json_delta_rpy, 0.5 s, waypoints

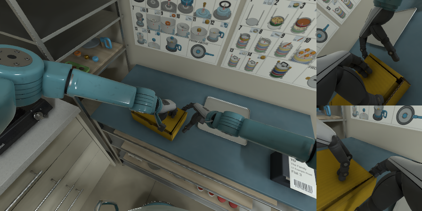R 482 -117 56, 5 59 -81, 100 -9 0, 96, tips 16 -12 123, 21 95 126, 4 106 125. L 456 -32 86, -2 3 -100, -71 70 3, 55, tips 15 -14 124, 21 -84 125, 4 -84 125. Base. Head 0 52. Camera 117 0 621, 62 0 -79, 0 -100 0

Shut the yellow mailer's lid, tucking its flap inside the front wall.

{"right": {"position": {"x": -0.7, "y": 1.3, "z": -0.3}, "rotation": {"roll": 0.0, "pitch": 0.1, "yaw": 0.3}, "thumb": {"thumb_x": -0.1, "thumb_y": -0.1, "thumb_z": 0.5}, "index": {"index_x": -0.1, "index_y": -3.2, "index_z": 1.0}, "middle": {"middle_x": 0.0, "middle_y": 0.5, "middle_z": -0.1}}, "left": {"position": {"x": -2.4, "y": 0.6, "z": -4.0}, "rotation": {"roll": 1.9, "pitch": 1.8, "yaw": 0.1}, "grip": 0.59, "thumb": {"thumb_x": 0.1, "thumb_y": 3.4, "thumb_z": 0.1}, "index": {"index_x": -1.0, "index_y": 0.1, "index_z": 0.1}, "middle": {"middle_x": 0.0, "middle_y": 2.0, "middle_z": 0.0}}, "base": {"forward": -0.1, "left": 0.1, "turn_left": 0.0}, "head": {"pan": 0.1, "tilt": 0.0}}
